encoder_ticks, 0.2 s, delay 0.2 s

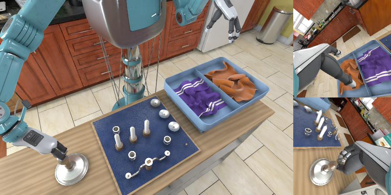R joints 0 57 11 51 96 -63 -77, 335 -622 161, 0 0 -100, 90 43 0, 18, tips 16 31 123, 25 65 125, 5 64 124. L joints 30 1 -21 123 -3 -114 20, 448 126 372, 0 0 -100, -100 0 0, 96, tips 15 12 123, 21 -106 124, 4 -106 125. Torso joints 480. Base. Camera 702 -559 713, -46 46 -75, 69 72 2
2045,2694,2173,2633,3138,1329,1167,18,16,31,123,25,65,125,5,64,124,2390,2058,1804,3443,2019,750,2279,96,15,12,123,21,-106,124,4,-106,125,480,0,0,2048

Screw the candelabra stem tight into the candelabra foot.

1846,2636,2299,2901,2862,1532,1744,3,19,65,107,21,46,118,5,48,116,2389,2059,1805,3442,2019,751,2278,96,15,12,123,21,-106,124,4,-106,125,480,0,0,2048
